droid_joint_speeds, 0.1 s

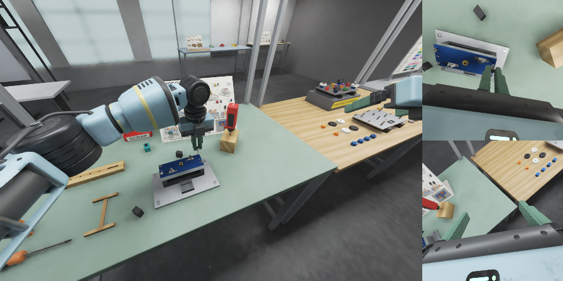R joints 134 79 -81 119 -107 81 -133, 518 -423 315, 71 -10 -70, -15 -99 0, 110. L joints 114 11 -82 68 86 -99 79, 580 51 133, -1 2 -100, 38 -93 -2, 10. Torso joints 421. Base. Head 0 40. Camera 192 0 488, 76 0 -64, 0 -100 0

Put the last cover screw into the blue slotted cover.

[0.00, 0.01, 0.00, 0.00, 0.00, 0.00, 0.00, 0.00, -0.02, -0.01, -0.01, 0.00, -0.02, 0.02, 0.00, 1.00, 0.000, 0.000, 0.000, 0.00, 0.00, 0.00]
